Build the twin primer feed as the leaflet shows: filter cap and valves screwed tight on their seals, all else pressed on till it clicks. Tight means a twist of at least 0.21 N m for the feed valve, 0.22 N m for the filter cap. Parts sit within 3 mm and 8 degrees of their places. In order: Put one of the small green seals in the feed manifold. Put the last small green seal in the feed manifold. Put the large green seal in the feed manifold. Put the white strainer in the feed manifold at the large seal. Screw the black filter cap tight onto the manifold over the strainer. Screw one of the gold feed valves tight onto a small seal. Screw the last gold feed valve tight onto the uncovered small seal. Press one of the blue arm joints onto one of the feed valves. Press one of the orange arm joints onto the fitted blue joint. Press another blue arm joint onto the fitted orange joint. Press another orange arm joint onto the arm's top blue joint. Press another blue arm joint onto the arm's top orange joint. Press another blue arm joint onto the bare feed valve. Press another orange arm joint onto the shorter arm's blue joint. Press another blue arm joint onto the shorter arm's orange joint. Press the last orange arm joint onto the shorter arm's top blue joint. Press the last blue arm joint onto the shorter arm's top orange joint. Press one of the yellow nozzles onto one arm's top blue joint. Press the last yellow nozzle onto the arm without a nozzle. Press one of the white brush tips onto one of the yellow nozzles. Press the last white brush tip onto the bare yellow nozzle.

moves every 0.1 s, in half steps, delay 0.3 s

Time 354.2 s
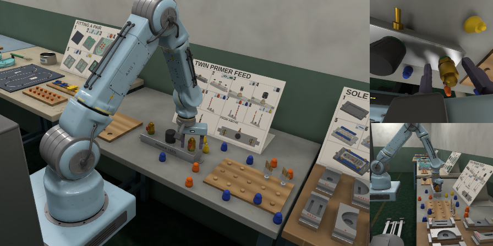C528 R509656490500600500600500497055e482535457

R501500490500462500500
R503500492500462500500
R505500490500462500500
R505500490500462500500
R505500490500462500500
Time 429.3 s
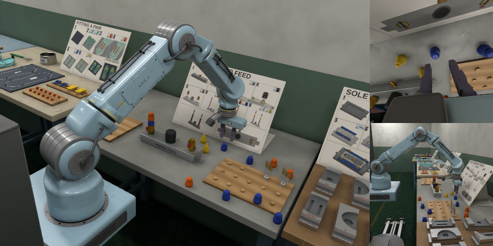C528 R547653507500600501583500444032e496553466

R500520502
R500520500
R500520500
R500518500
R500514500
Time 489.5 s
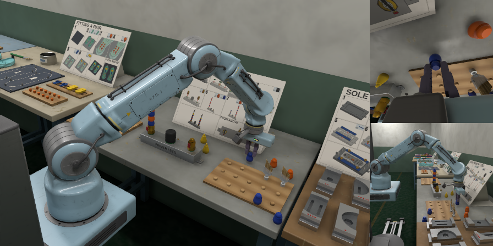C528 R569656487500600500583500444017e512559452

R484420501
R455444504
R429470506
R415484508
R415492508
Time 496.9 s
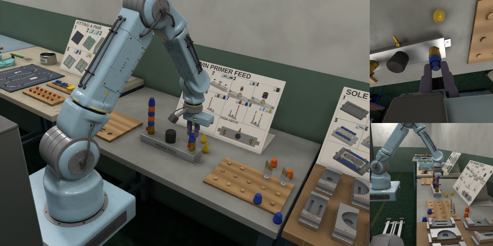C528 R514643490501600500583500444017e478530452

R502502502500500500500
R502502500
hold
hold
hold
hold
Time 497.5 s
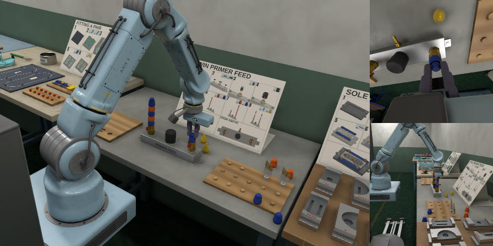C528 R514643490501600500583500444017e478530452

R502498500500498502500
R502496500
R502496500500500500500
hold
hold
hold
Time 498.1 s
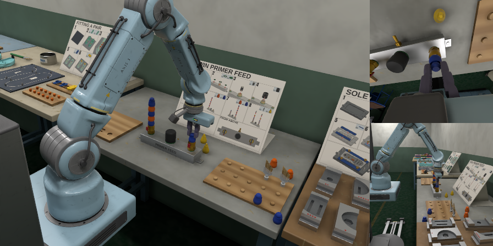C528 R514643490499600500583501445017e479530452

hold
hold
hold
R500500500500500500500
hold
hold
hold
R500500500500500500515
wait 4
R500498500
R498498502500500498500
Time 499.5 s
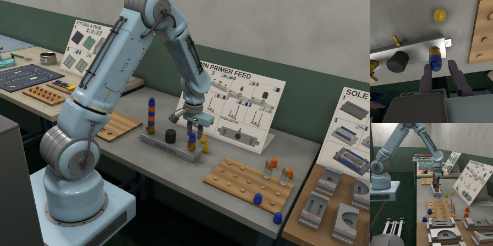C528 R514643491499600500583501445032e479530452

hold
hold
hold
R500488500
R502476500
R508464499
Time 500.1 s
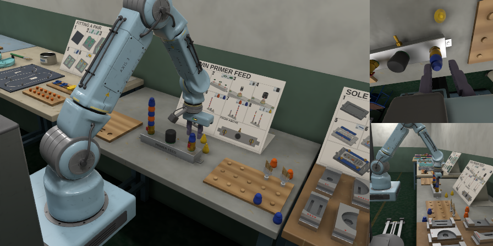C528 R514643491500600500583500445032e478530452

R516462497
R541470496500502500500
R565486494
R581498493500506500500
R587500492500510500500
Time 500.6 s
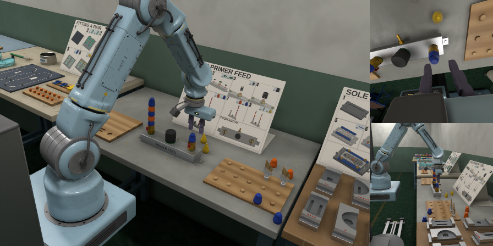C528 R517635490500600500583500445032e477527448

R587500492500512500500
R585502494500512500500
R585502492500514500500
R587500490500514500500
R587502492500512500500
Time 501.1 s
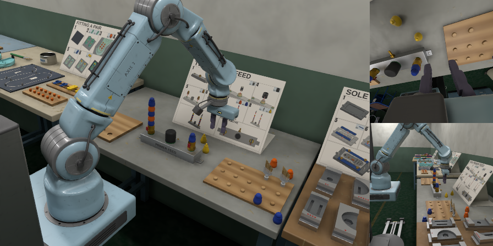C528 R537634489500600500579500439032e486533449

R587502492500512498500
R587502492500512498500
R587502492500512500500
R587504492500512500500
R587504492502512500500
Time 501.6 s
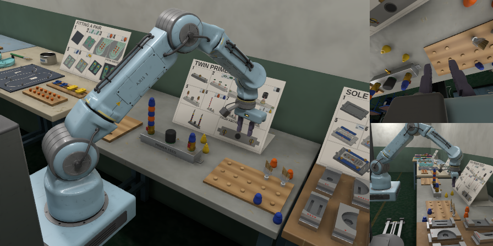C528 R563634486500600500570500429032e502546450

R585506492502512500500
R581516491500512498500
R553542495500508498500
R524562498500504500500
R508566499
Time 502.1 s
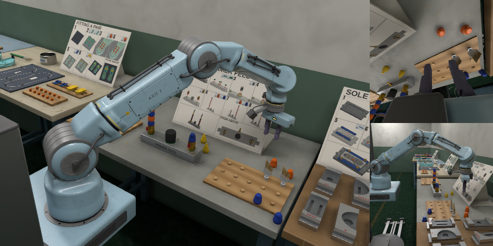C528 R587636484499600500562501421032e516566451

R502556500
R500542500
R500530500
R498514500
hold
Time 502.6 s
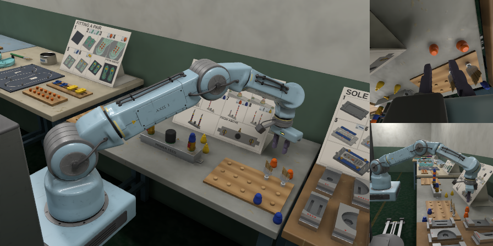C528 R592650484500600500560500420032e521576452

hold
hold
hold
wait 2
R500504500
R500510500
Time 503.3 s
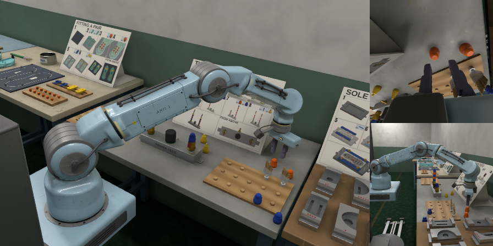C528 R592653484500600500560500420032e521577452

R500514502
R500516504
R500518504
R500520502
R500520500
R500520500
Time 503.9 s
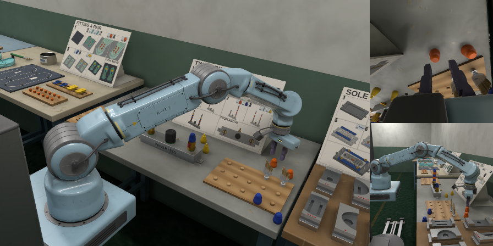C528 R592656484500600500560500420032e521578453

R500514500
R500510500
hold
hold
hold
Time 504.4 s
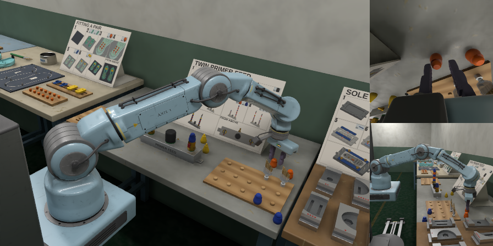C528 R592661484500600500560500420032e522581453

R500500500500502500490
hold
hold
hold
R500500500500500500486
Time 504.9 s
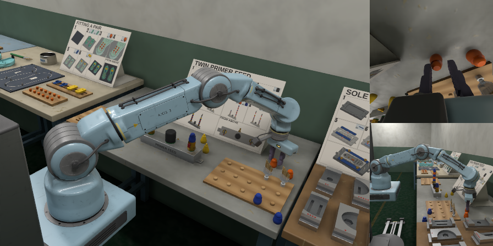C528 R592661484500600500559500419022e522581453

hold
hold
hold
hold
hold
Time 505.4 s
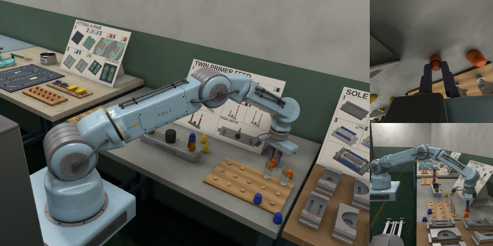C528 R592661484500600500559500419017e522581453

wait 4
R500490500
R500476500
R502462500
R502454500
R500440500500498500500
R500428498
R500420498500494500500
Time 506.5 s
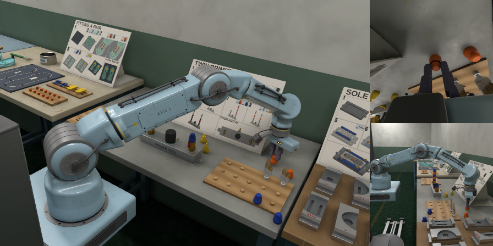C528 R592655484500600500559500419017e521578453

R494420497500490500500
R470434499500490500500
R445452505500490500500
R427472508500488500500
R419488507500488502500
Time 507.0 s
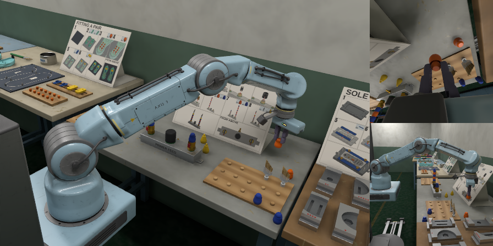C528 R591636484500600500563500422017e516566451

R415492508500488502500
R415492510498488500500
R415494508498488500500
R417494507500490500500
R419494507500490500500
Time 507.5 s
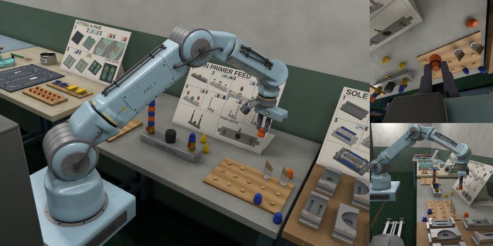C528 R570630486500600501571500430017e502546450

R415492508500488502500
R417492509500488502500
R419492507500490500500
R415494508500488500500
R417494509500488500500
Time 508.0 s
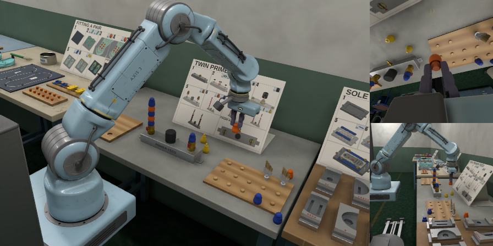C528 R547628488500600500578500438017e488534448

R421494507
R425494505
R435498506
R449502506
R468508503
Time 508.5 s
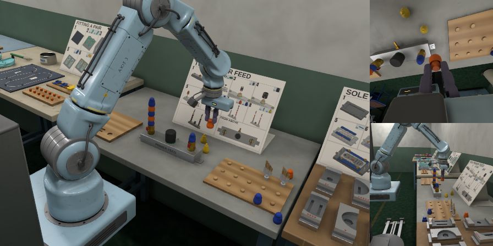C528 R527626489500600501583500444017e478527446

R484512503
R494510501
R498504500
hold
hold
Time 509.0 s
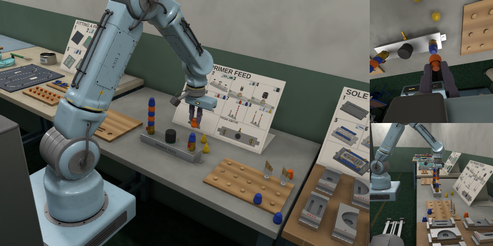C528 R515628490500600500583500444017e472524446

hold
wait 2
R500504500
R502508502
R502512502
R500516502
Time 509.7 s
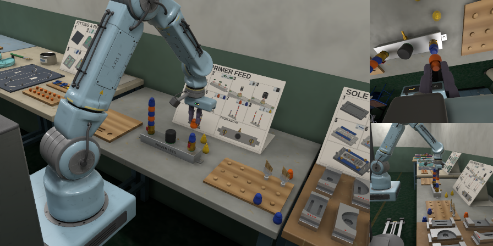C528 R515628490500600500583500444017e472524446

R500516502
R500518502
R500518500
R500516500
hold
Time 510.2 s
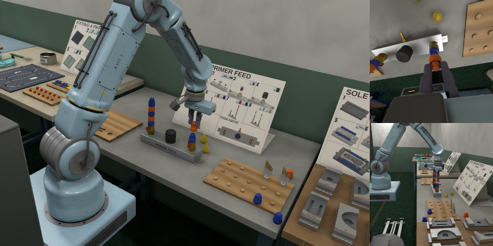C528 R515632491500600500583500444017e473525447

R500502500
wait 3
R500502500
R500504500
R500504500
R500504500
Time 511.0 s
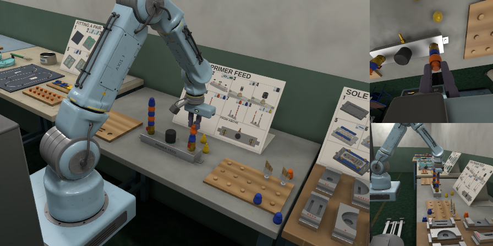C528 R515635491500600500583500444017e475526449

R500504500
R500506500
R500506500
R500506500
R500500500
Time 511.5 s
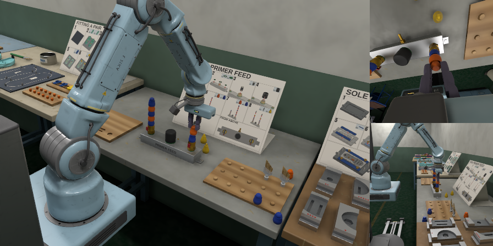C528 R515636491500600500583500444017e475527449

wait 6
R500502500
hold
R500504500
R500506500
R500508500
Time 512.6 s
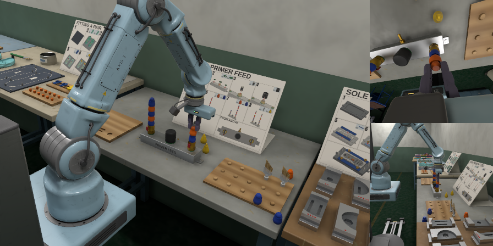C528 R515636491500600500583500444017e475527449

R500510500
R500510500
R500512500
hold
R500514500
hold
R500516500
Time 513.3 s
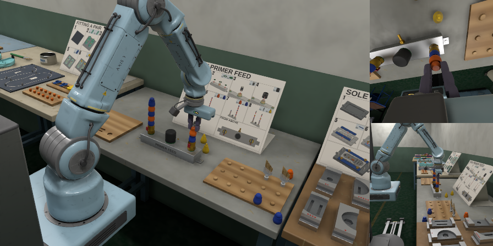C528 R515637491501600501583500444017e475527450

R500518498
R500518498
R500516498
hold
R502518500
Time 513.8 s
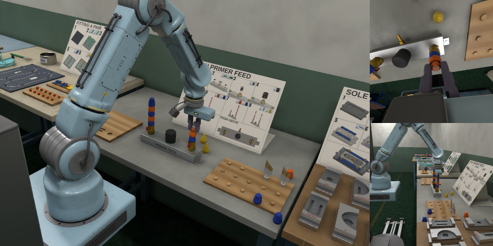C528 R515638491501600501583500444017e476527450

R502520500
R502522500
R502522500
R502524500
R502524502
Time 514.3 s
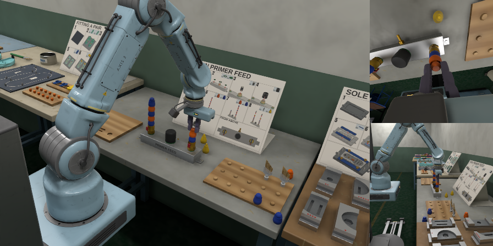C528 R515638491501600500583500444017e476528450

R502502502
hold
hold
hold
hold
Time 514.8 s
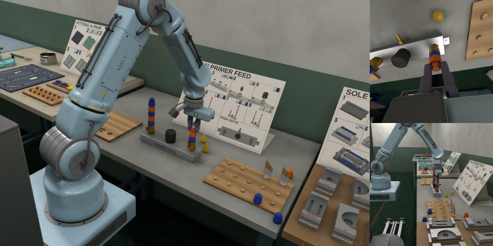C528 R515638491500600500583500444017e476528450

hold
R502498500
R502496500
hold
hold
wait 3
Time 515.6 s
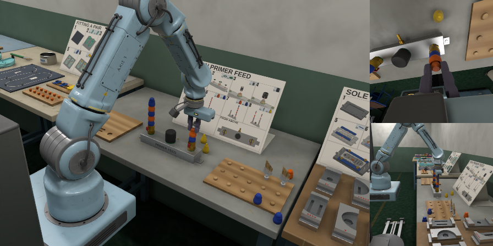C528 R515638491500600500583500444017e476528450

hold
hold
R500500500500500500500
hold
hold
hold
R500500500500500500515
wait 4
R500498502
R500496502
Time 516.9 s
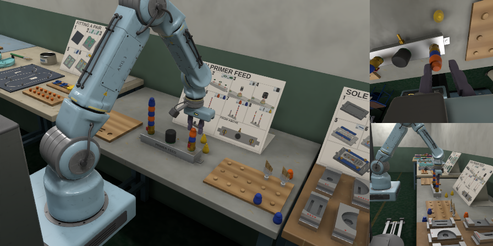C528 R514638491500600500583500444032e476528450

R500496502
hold
hold
R500490500
R500476500
R504464496
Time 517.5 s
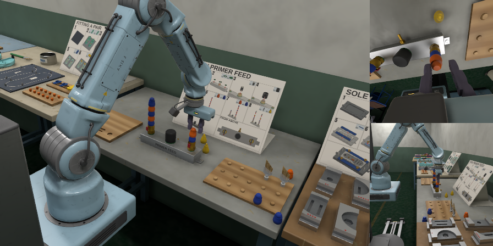C528 R514637491500600500583500444032e476527450

R509462487
R525476466
R541492449
R550504440
R552508436
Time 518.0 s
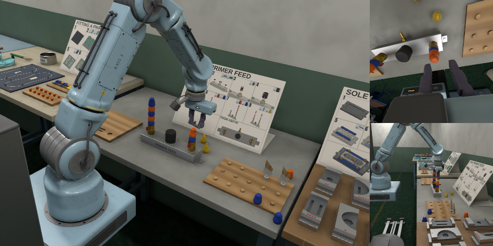C528 R515630490500600500583500444032e473525446

R554508435
R556506433
R552506434
R554508437
R554510435
